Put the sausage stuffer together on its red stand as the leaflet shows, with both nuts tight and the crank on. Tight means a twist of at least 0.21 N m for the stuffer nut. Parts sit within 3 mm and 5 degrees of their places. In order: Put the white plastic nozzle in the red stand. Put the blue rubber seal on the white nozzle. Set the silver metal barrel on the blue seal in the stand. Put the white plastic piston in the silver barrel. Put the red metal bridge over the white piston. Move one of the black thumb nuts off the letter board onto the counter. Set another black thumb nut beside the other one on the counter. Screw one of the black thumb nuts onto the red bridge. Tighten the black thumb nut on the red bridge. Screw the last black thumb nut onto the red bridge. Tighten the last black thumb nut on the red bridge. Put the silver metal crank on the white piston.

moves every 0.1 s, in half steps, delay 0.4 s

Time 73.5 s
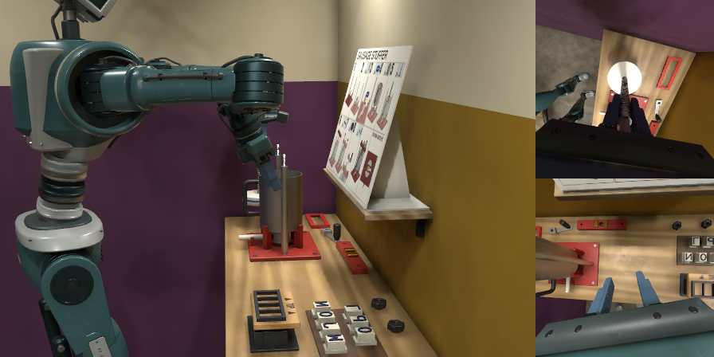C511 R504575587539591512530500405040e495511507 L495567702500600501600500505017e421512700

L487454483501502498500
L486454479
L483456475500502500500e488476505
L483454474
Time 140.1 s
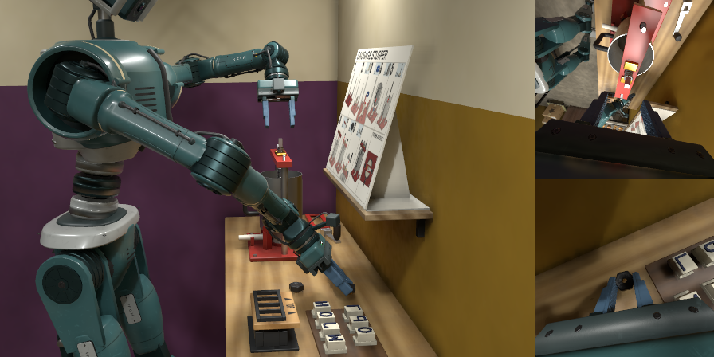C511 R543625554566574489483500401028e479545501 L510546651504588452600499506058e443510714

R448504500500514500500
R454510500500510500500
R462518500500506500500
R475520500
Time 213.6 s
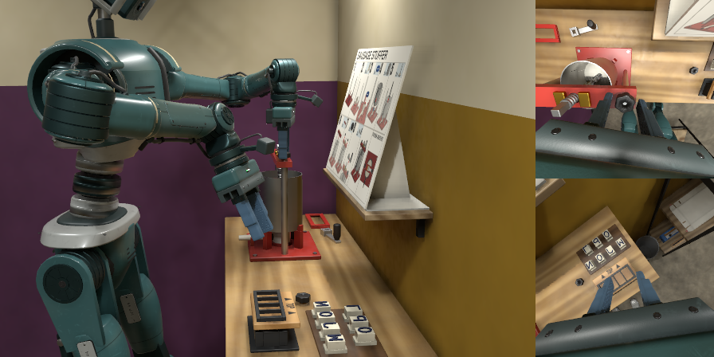C511 R497578505540591486466500406041e435516451 L511563629500600500490500400043e479524694

L499500497500438500500
L500500500500438500500
L500500500500440500500
L500500500500440500500
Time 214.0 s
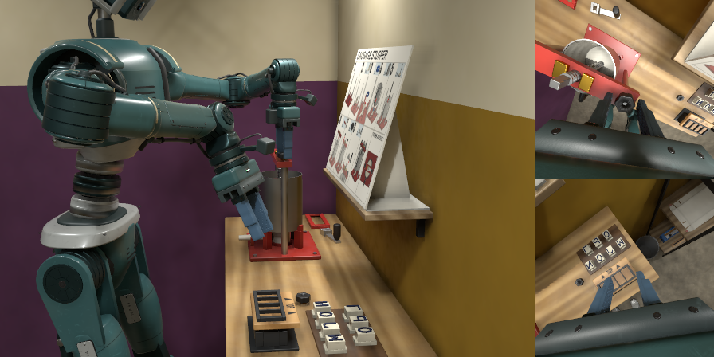C511 R497578505540591486466500406041e435516451 L511563629500600501536501407043e479525694

L500500500500440500500
L502500501500438500500
L502500501500438500500
L500500500500440500500
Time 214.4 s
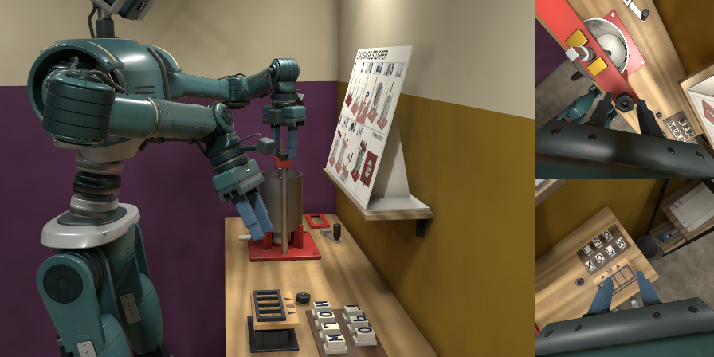C511 R497578505540591486466500406041e435516451 L511563628500600501574501433043e479525694

L500500500500440500500
L500500500500440500500
L500500500500438500500
L498500499500440500500
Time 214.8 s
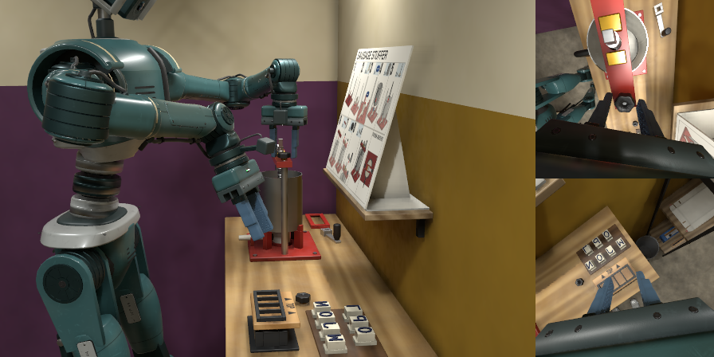C511 R497578505540591486466500406041e435516451 L511563628499600500598501479043e478526694

L498500499500440500500
L500500500500440500500
L500500500500438500500
L500500500500438500500
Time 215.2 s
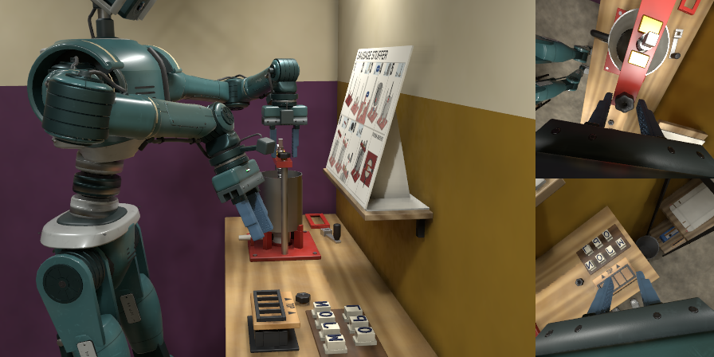C511 R497578505540591486466500406041e435516451 L512563628499600500598501519043e478526694

L502500501500446500500
L502500501500470500500
hold
hold
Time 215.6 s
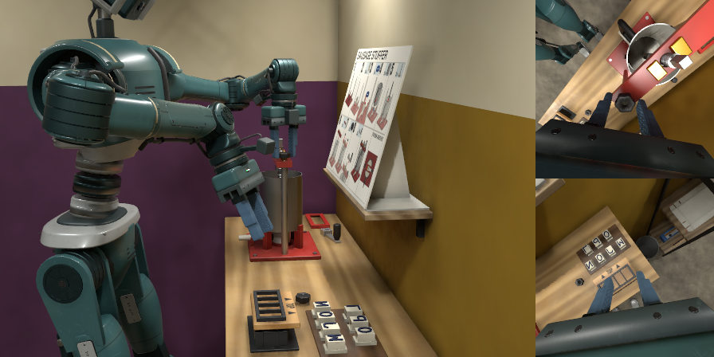C511 R497578505540591486466500406041e435516451 L512563628499600500579501561043e478527694

hold
hold
hold
hold
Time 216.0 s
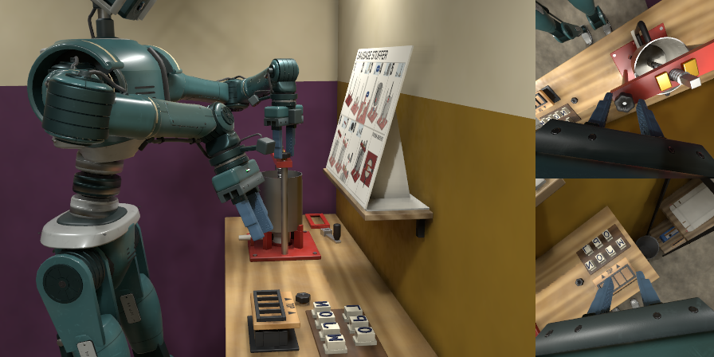C511 R497578505540591486466500406041e435516451 L512563628499600499562501579043e478527694

L500500500500500500497
hold
L500500500500500500497
L500500500500500500497
hold
L500500500500500500497
hold
L500500500500500500497
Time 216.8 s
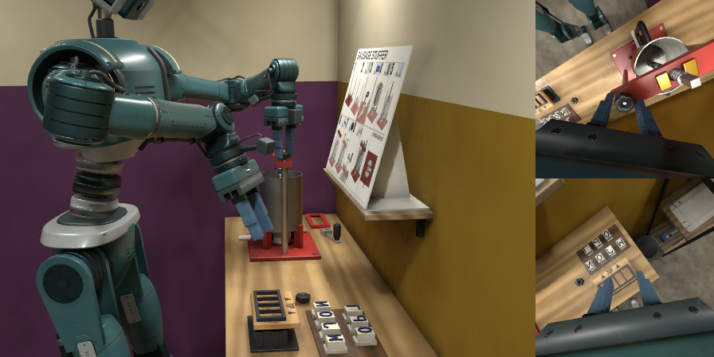C511 R497578505540591486466500406041e435516451 L512563628499600499561501579039e478527694

hold
L500500500500500500497
hold
L500500500500500500497
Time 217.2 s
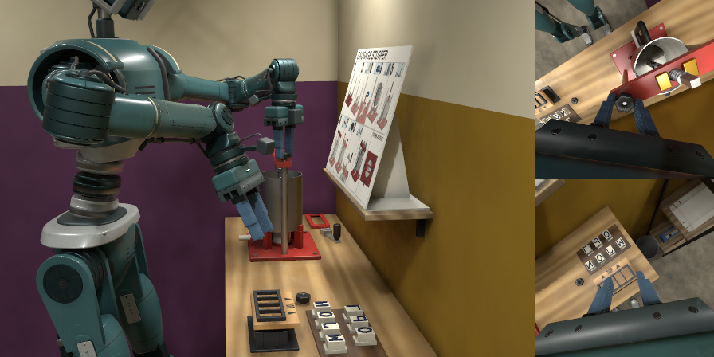C511 R497578505540591486466500406041e435516451 L512563628499600499561501579031e478527694

hold
L500500500500500500497
hold
L500500500500500500497
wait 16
L500500500500510500500
L500500500500540500500
L500500500500568500500
L500500500501578498500
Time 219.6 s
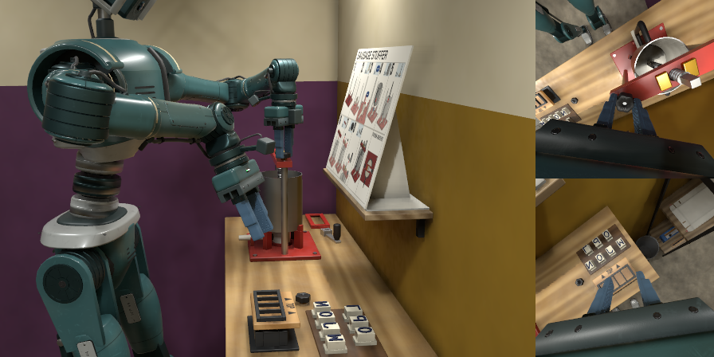C511 R497578505540591486466500406041e435516451 L512563628499600499561501579028e478527694

L500500500501578498500
L500500500500578500500
L500500500500578500500
L500500500500578500500
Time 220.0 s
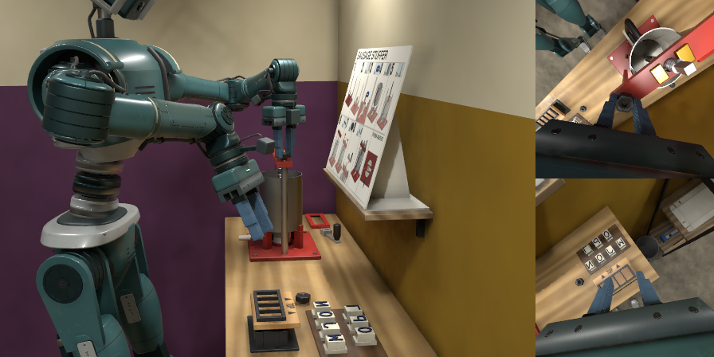C511 R497578505540591486466500406041e435516451 L512563628499600500581501559028e478527694

L500500500500578500500
L500500500500578500500
L500500500500580500500
L500500500500580500500
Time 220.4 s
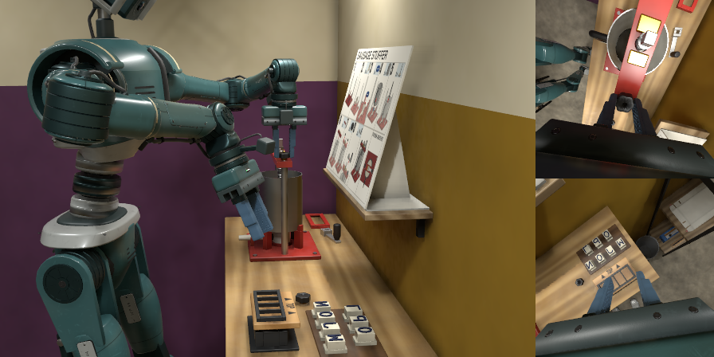C511 R497578505540591486466500406041e435516451 L511564628500600500600500496028e478527694

L500500500500578500500
L500500500500578500500
L500500500500578500500
L500500500500578500500
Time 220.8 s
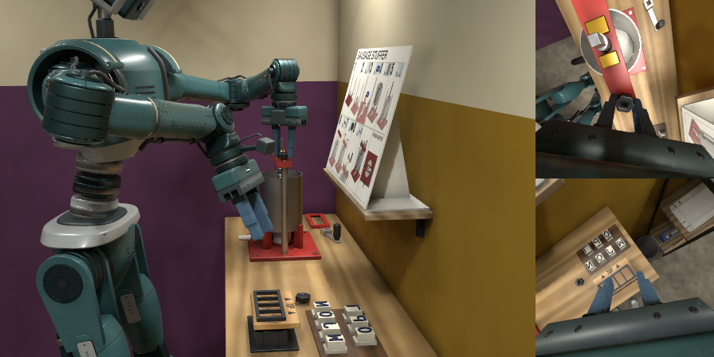C511 R497578505540591486466500406041e435516451 L511564628500600500584500446028e478526693

L500500500500578500500
L500500500500580500500
L500500500500580500500
L500500500500578500500
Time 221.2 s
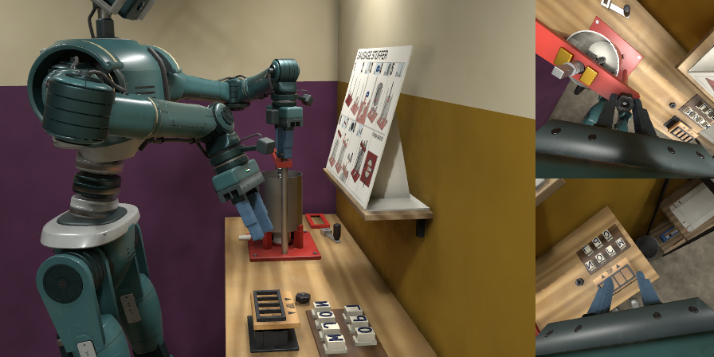C511 R497578505540591486466500406041e435516451 L511564629500600500533500406028e479526693

L500500500500578500500
L500500500500568500500
L500500500500540500500
hold
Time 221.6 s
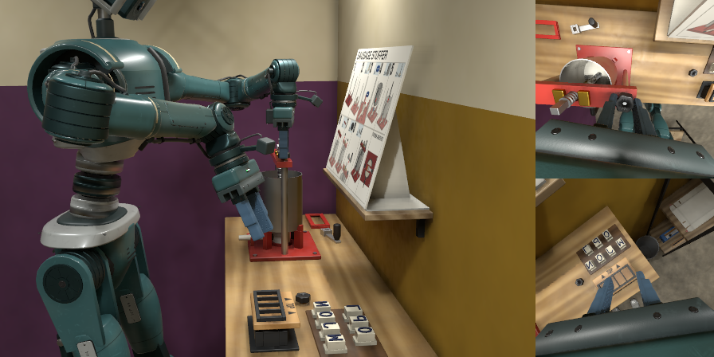C511 R497578505540591486466500406041e435516451 L511564629500600500474500404028e479526693

hold
L500500500500500500515e499512497
hold
hold
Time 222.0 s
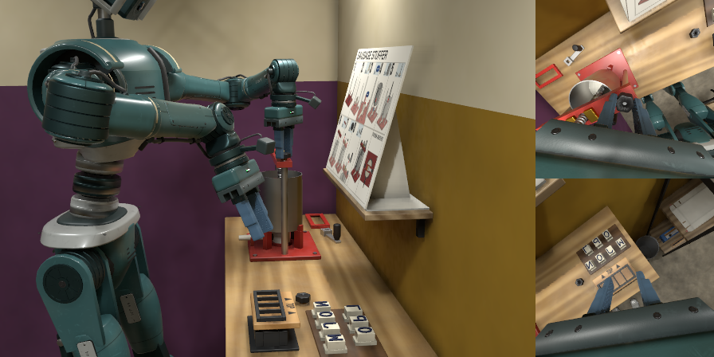C511 R497578505540591486466500406041e435516451 L511564629500600500438500421028e479526693

hold
hold
hold
hold
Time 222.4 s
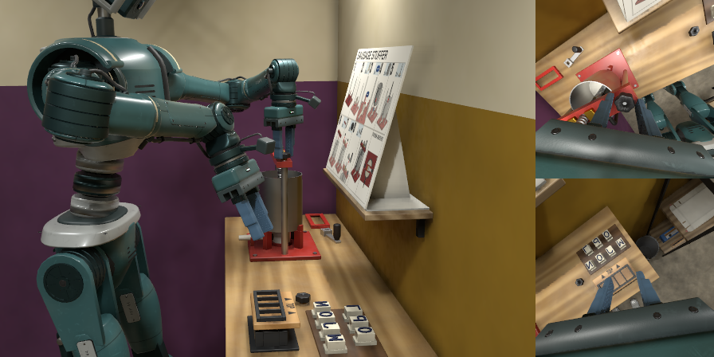C511 R497578505540591486466500406041e435516451 L511564629500600500438500421043e479527693

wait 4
L500500500500500500497
hold
L500500500500500500497
L500500500500500500497
hold
L500500500500500500497
hold
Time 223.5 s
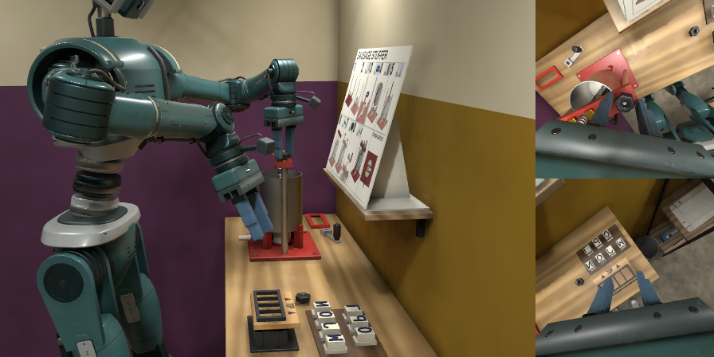C511 R497578505540591486466500406041e435516451 L511564629500600500438500421040e479527693

L500500500500500500497
hold
L500500500500500500497
hold
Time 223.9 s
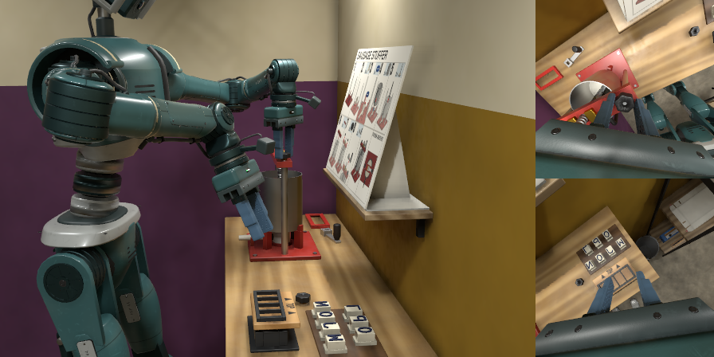C511 R497578505540591486466500406041e435516451 L511564629500600500438500421034e479527693

L500500500500500500497
hold
L500500500500500500497
hold
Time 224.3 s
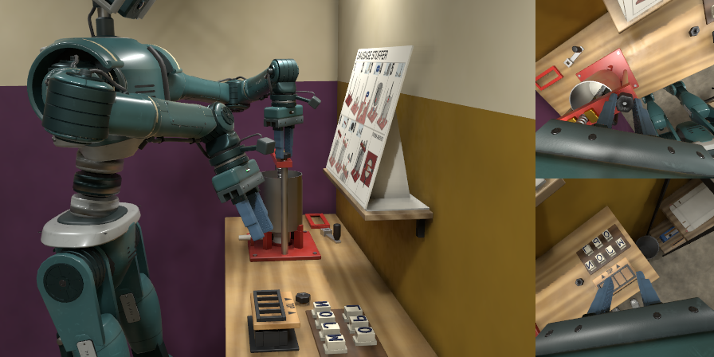C511 R497578505540591486466500406041e435516451 L511564629500600500438500421028e479527693

L500500500500500500497
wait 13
L500500500500500500516
hold
hold
hold
hold
hold
hold
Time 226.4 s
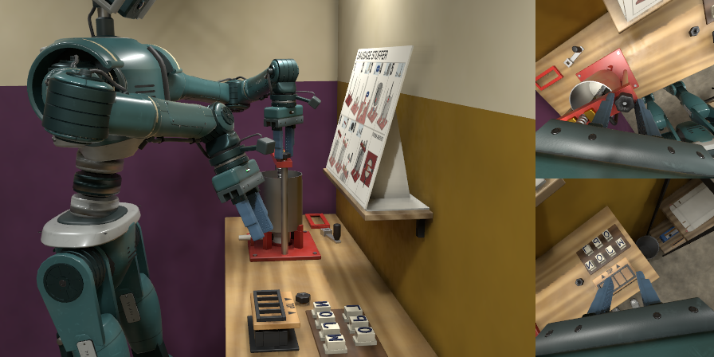C511 R497578505540591486466500406041e435516451 L511564629500600500438500421044e479527693

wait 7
L500500500500492500500
L500500500500470500500
L500500500500448500500
L500500500500440500500
L500500500501440498500
L500500500501438498500
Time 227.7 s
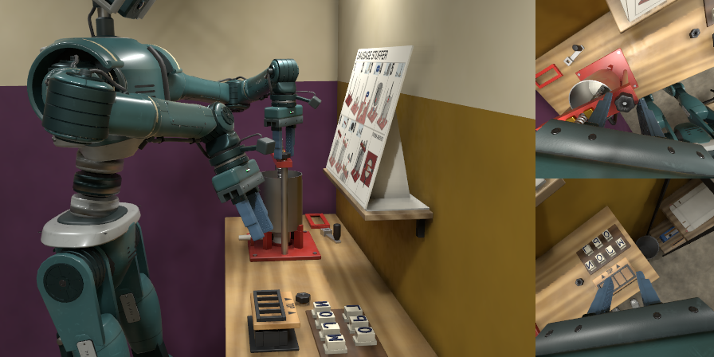C511 R497578505540591486466500406041e435516451 L511564629500600500446500416044e479527693

L500500500500438500500
L500500500500440500500
L500500500500440500500
L500500500500440500500
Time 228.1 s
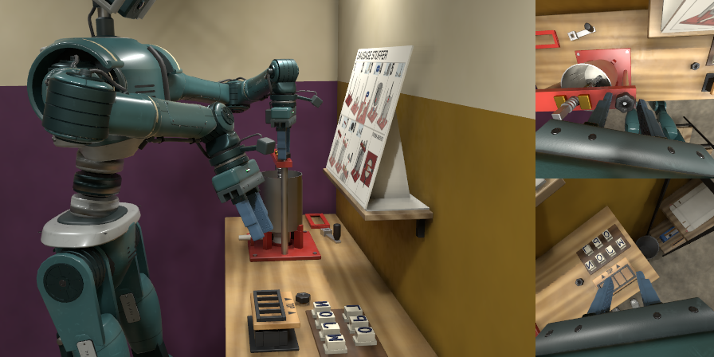C511 R497578505540591486466500406041e435516451 L511564629501600501484501401044e479528693

L500500500501440498500
L500500500501438498500
L500500500498440499500
L500500500498440499500
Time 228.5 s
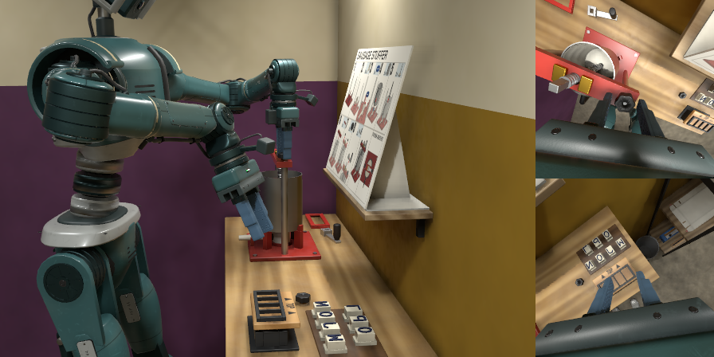C511 R497578505540591486466500406041e435516451 L511564629500600501530501405044e479528692

L500500500500438500500
L501500498500440500500
L501500498501440498500
L500500500501440498500
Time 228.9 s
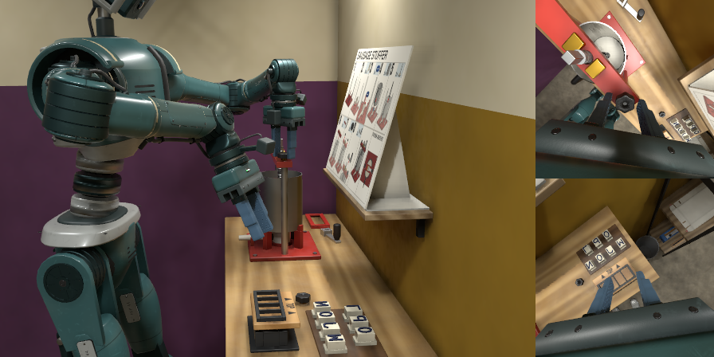C511 R497578505540591486466500406041e435516451 L511564629501600501574500433044e478529693

L500500500500440500500
L500500500500438500500
L500500500500438500500
L500500500500440500500
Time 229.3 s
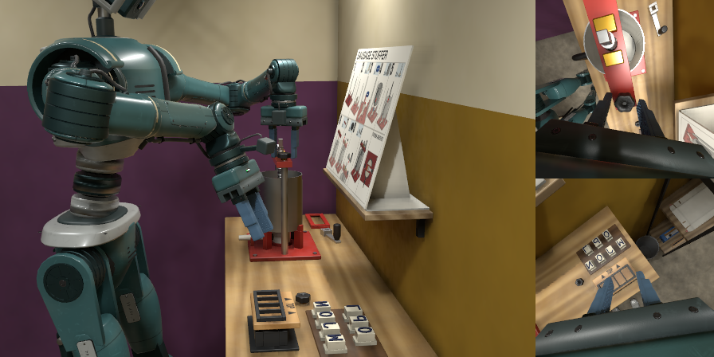C511 R497578505540591486466500406041e435516451 L511564628501600502594500467044e479530692

L500500500500440500500
L500500500500438500500
L500500500501438498500
L500500500501440498500
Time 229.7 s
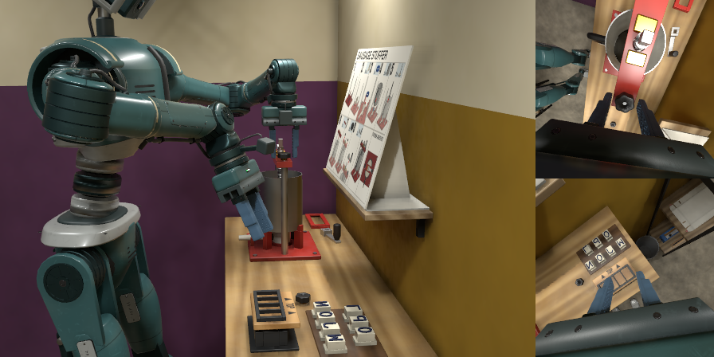C511 R497578505540591486466500406041e435516451 L512564628500600502599500513044e479530692

L498500499500440500500
L500500500500446500500
L500500500500470500500
hold
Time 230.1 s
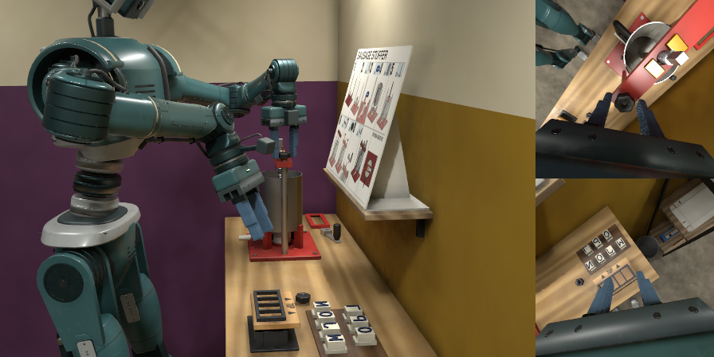C511 R497578505540591486466500406041e435516451 L512564628500600502579499561044e479531692

L499500502
hold
hold
hold
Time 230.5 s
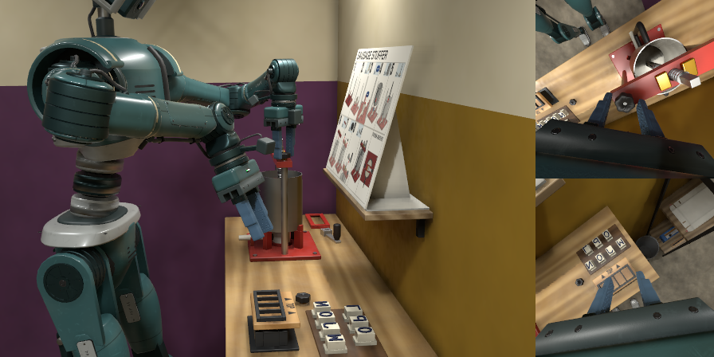C511 R497578505540591486466500406041e435516451 L512564628499600502562499579044e479532691

hold
L500500500500500500497
hold
L500500500500500500497
L500500500500500500497
hold
L500500500500500500497
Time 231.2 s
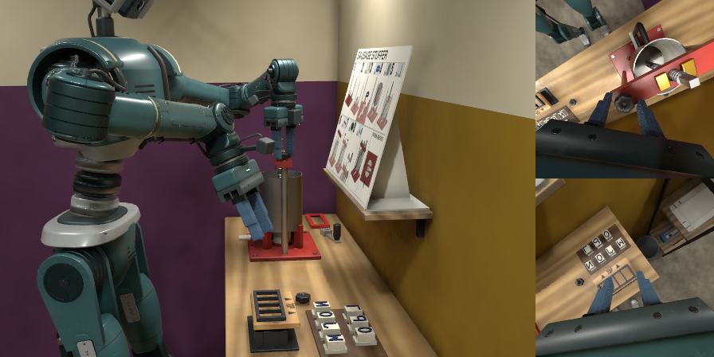C511 R497578505540591486466500406041e435516451 L512564628499600502562499579041e479532692

hold
L500500500500500500497
hold
L500500500500500500497
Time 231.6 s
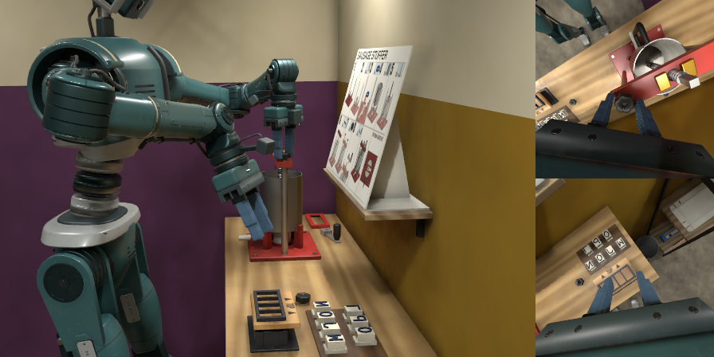C511 R497578505540591486466500406041e435516451 L512564628499600502562499579035e479532692

hold
L500500500500500500497
hold
L502500501500500500497
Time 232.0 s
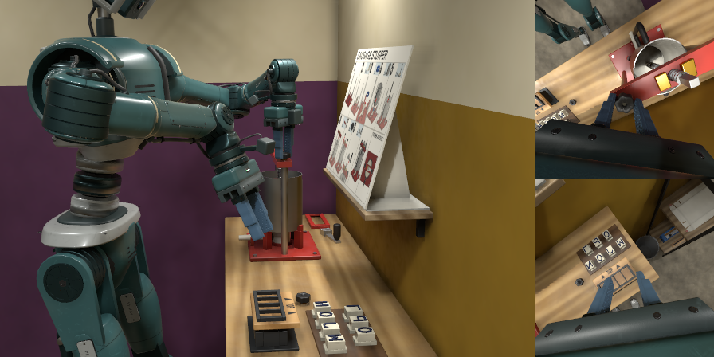C511 R497578505540591486466500406041e435516451 L512564628499600502562499579029e479532692

hold
L502500501500500500497
L500500500
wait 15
L500500500500504500500
L500500500500516500500
L500500500500526500500
L500500500500530500500
L500500500500530500500
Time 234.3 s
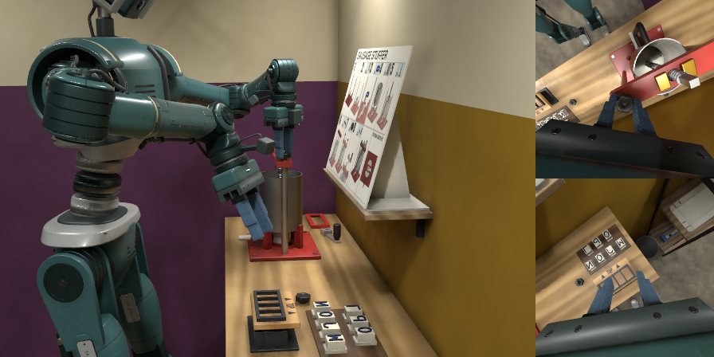C511 R497578505540591486466500406041e435516451 L512564628499600502562499578028e479532692

L500500500500530500500
L500500500500530500500
L500500500500530500500
L500500500500530500500
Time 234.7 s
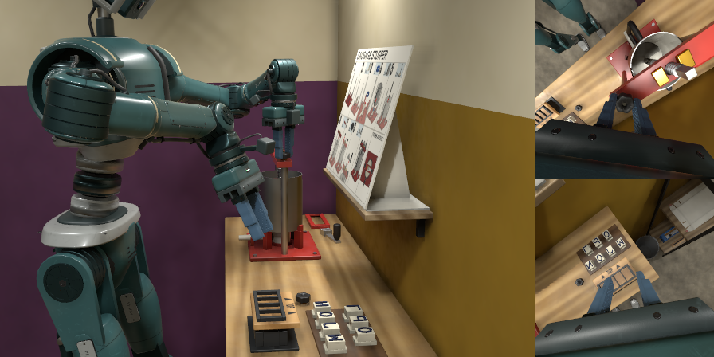C511 R497578505540591486466500406041e435516451 L512564628500600502574499567028e479531692

L500500500500532500500
L500500500500530500500
L500500500500530500500
L500500500500530500500
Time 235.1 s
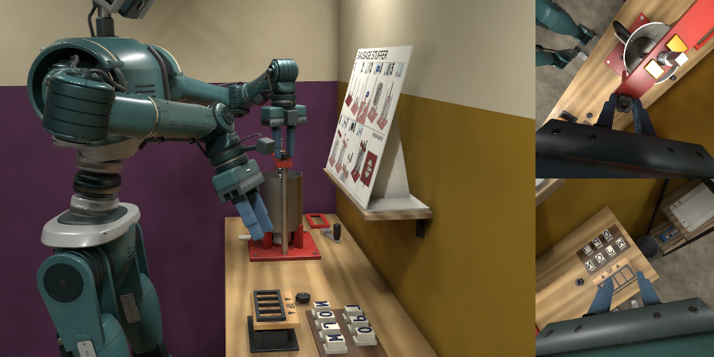C511 R497578505540591486466500406041e435516451 L512564628500600502587499549028e478531692

L500500500500530500500
L500500500499530502500
L500500500499530502500
L500500500500530500500
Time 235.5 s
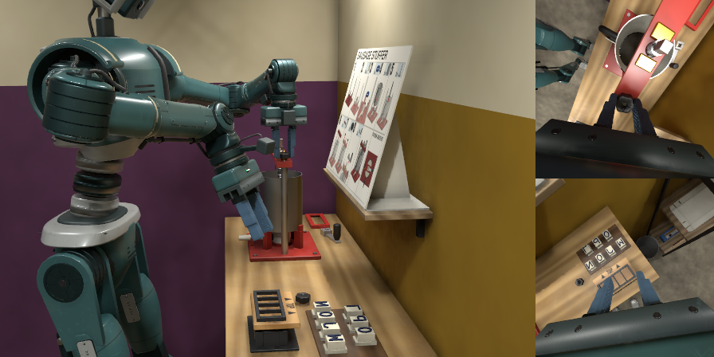C511 R497578505540591486466500406041e435516451 L512564628500600502596499527028e478531692

L500500500500532500500
L500500500500526500500
L500500500500514500500
hold
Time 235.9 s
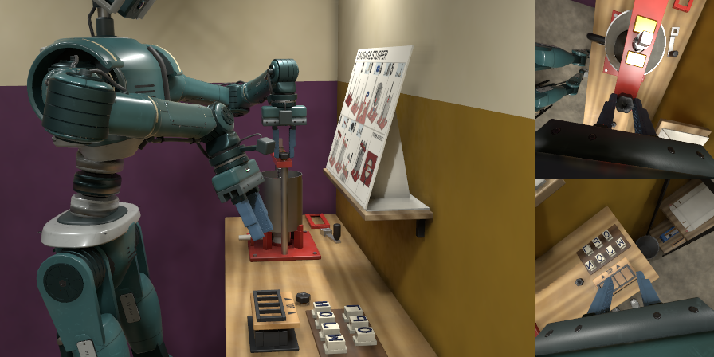C511 R497578505540591486466500406041e435516451 L511564628500600501600500504028e478531692

hold
L500500500500510500500
L500500500500538500500
L500500500500562500500
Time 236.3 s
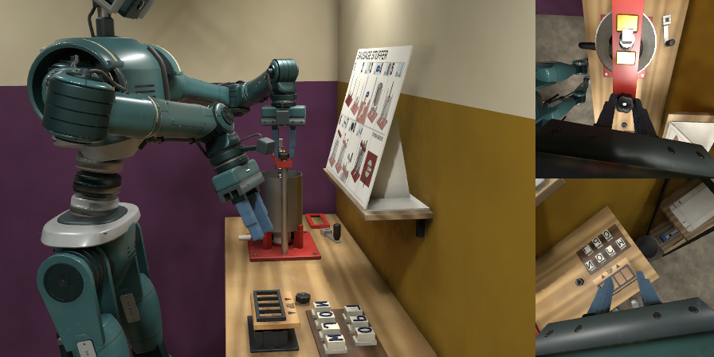C511 R497578505540591486466500406041e435516451 L511564628501600501599500486028e478530692

L500500500501570503500
L500500500501572503500
L500500500500574500500
L500500500500574500500
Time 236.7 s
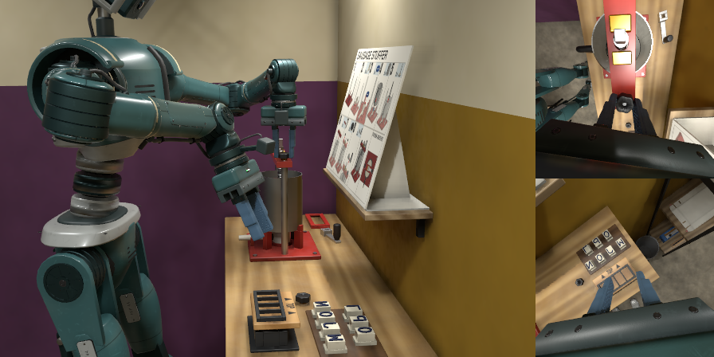C511 R497578505540591486466500406041e435516451 L511564628501600501596500473028e478530692

L500500500499574502500
L500500500499574502500
L500500500500572500500
L500500500500574500500
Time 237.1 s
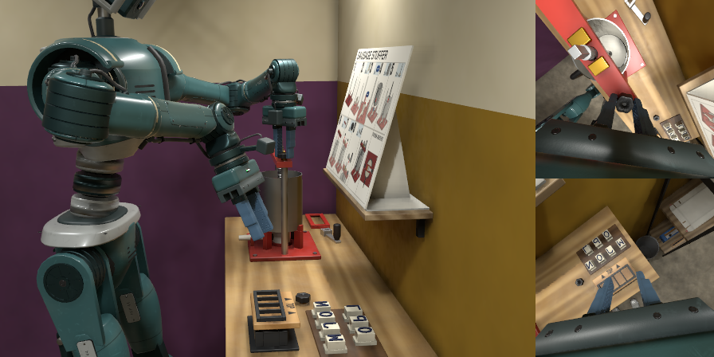C511 R497578505540591486466500406041e435516451 L511564629501600501568500427028e479529692

L500500500501574503500
L500500500501572503500
L500500500500572500500
L500500500500574500500
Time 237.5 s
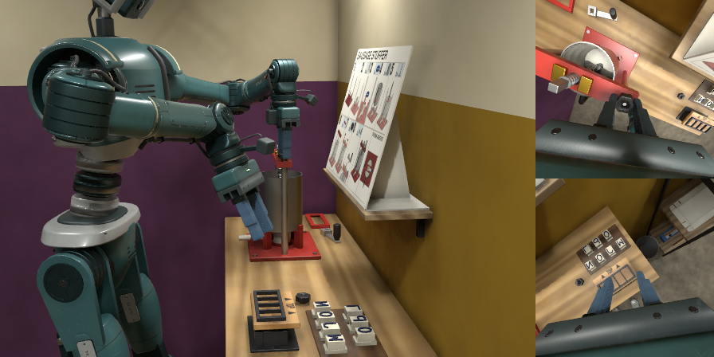C511 R497578505540591486466500406041e435516451 L511564629501600500519500402028e479529693

L500500500500564500500
L500500500500536500500
hold
L500500500500502500500
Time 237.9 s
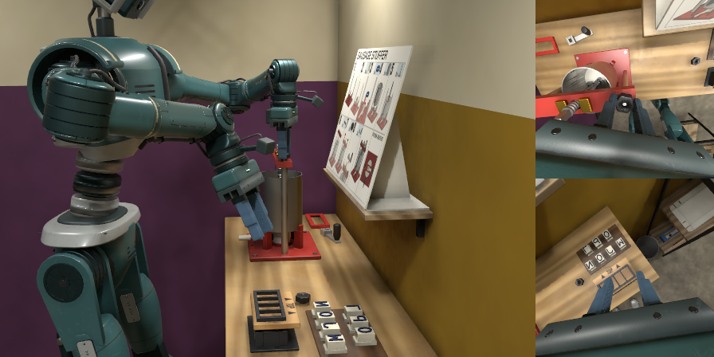C511 R497578505540591486466500406041e435516451 L511564629501600500458500409028e479528693

hold
hold
L500500500500500500516
hold
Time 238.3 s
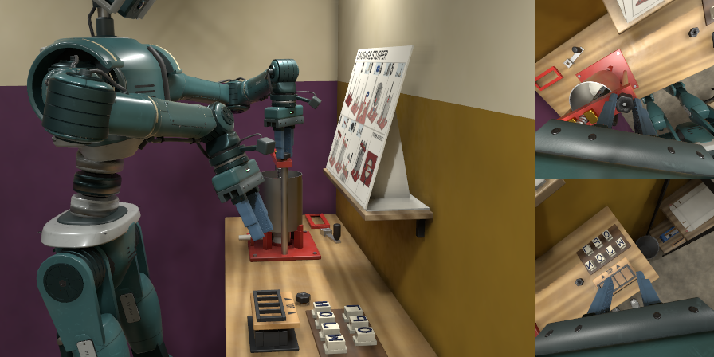C511 R497578505540591486466500406041e435516451 L512564629501600500438500421028e479528693

hold
hold
hold
hold
hold
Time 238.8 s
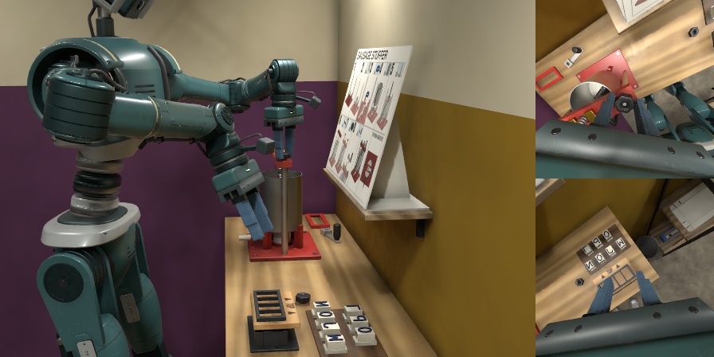C511 R497578505540591486466500406041e435516451 L512564629501600500438500422038e479528693

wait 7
L500500500500492500500
L500500500500470500500
L500500500500448500500
L500500500500440500500
L499500502500440500500
L499500502501440498500
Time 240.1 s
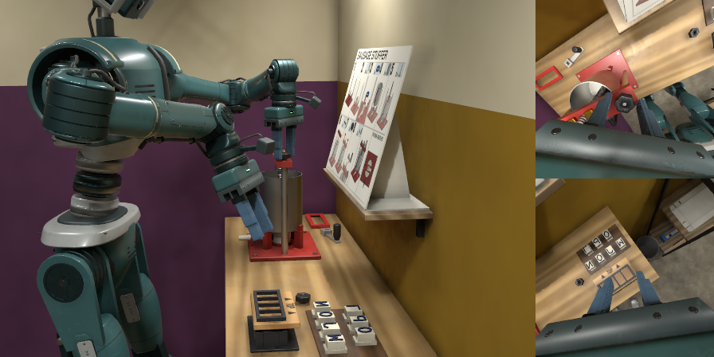C511 R497578505540591486466500406041e435516451 L512564629501600500440500420044e479528693

L498500499501438498500
L499500497500438500500
L500500500500440500500
L500500500500440500500
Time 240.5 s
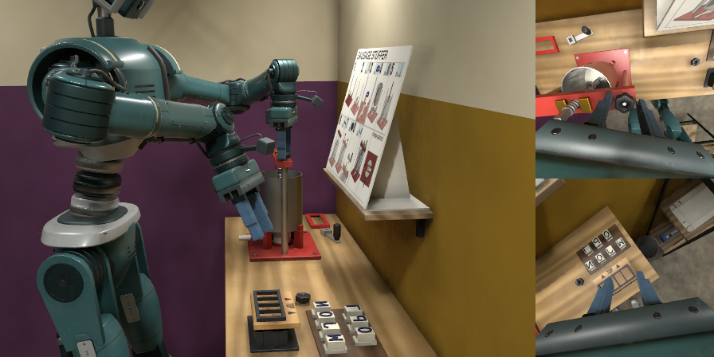C511 R497578505540591486466500406041e435516451 L511564629501600500478500402044e479529692

L500500500500440500500
L500500500501440498500
L500500500501438498500
L500500500500438500500
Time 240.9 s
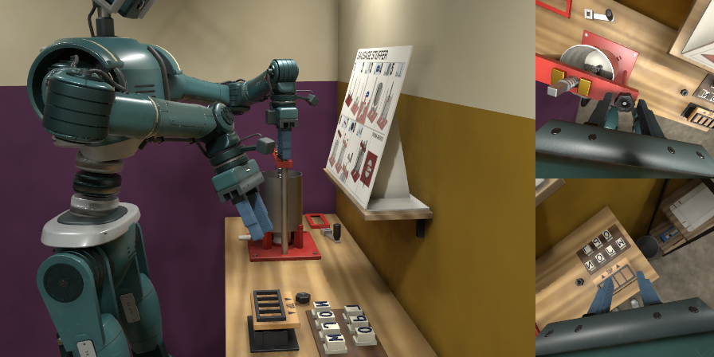C511 R497578505540591486466500406041e435516451 L511564629501600501524501403044e479529692

L500500500500440500500
L500500500498440499500
L500500500499438497500
L500500500501438498500
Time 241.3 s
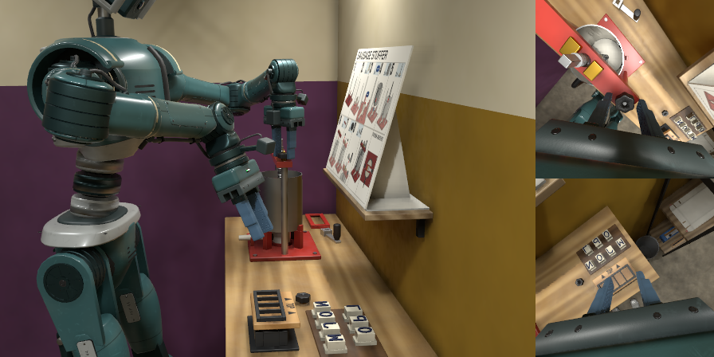C511 R497578505540591486466500406041e435516451 L511564628501600502570501428044e479530692

L500500500500440500500
L500500500500440500500
L500500500500440500500
L500500500500440500500
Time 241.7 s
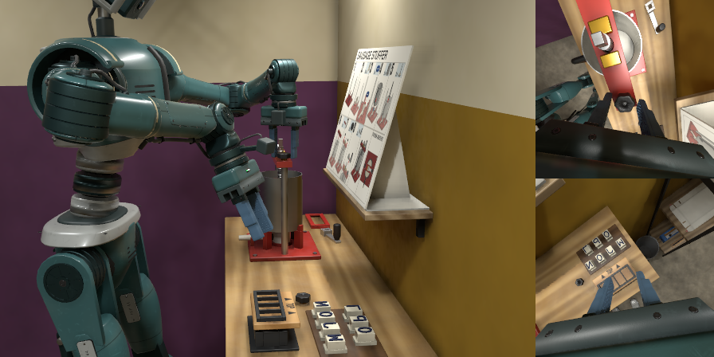C511 R497578505540591486466500406041e435516451 L511564628501600502595500467044e479531692

L500500500500438500500
L500500500501438498500
L500500500501440498500
L500500500500440500500
